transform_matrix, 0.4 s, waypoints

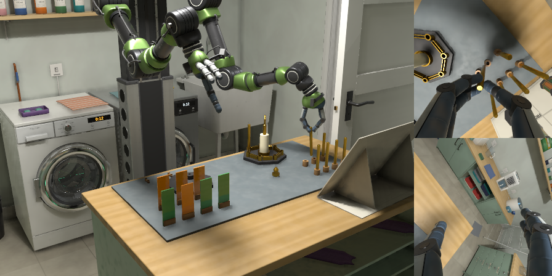R 846 -223 1293, 80 -4 -59, 53 -41 74, 126, tips 0 -75 146, 12 74 147, -12 74 147. L 605 404 1015, 1 0 -100, 80 60 1, 1, tips 0 9 145, 12 -9 146, -12 -9 146. Base. Camera 1845 -883 1573, -80 50 -32, 54 84 -2
right matrix: 0.275 0.527 0.804 0.846 0.909 -0.414 -0.039 -0.223 0.312 0.742 -0.594 1.293; gripper: 0.126; thumb: 0.000 -0.075 0.146; index: 0.012 0.074 0.147; middle: -0.012 0.074 0.147
left matrix: -0.599 0.801 0.011 0.605 0.801 0.599 -0.002 0.404 -0.008 0.007 -1.000 1.015; gripper: 0.001; thumb: 0.000 0.009 0.145; index: 0.012 -0.009 0.146; middle: -0.012 -0.009 0.146
base: 0.000 0.000 0.000

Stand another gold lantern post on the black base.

right matrix: 0.275 0.527 0.804 0.845 0.909 -0.414 -0.040 -0.225 0.312 0.742 -0.593 1.294
left matrix: -0.704 0.710 0.006 0.492 0.709 0.704 -0.041 0.271 -0.033 -0.024 -0.999 1.037; gripper: 0.000; thumb: 0.000 0.005 0.144; index: 0.012 -0.006 0.145; middle: -0.012 -0.008 0.146
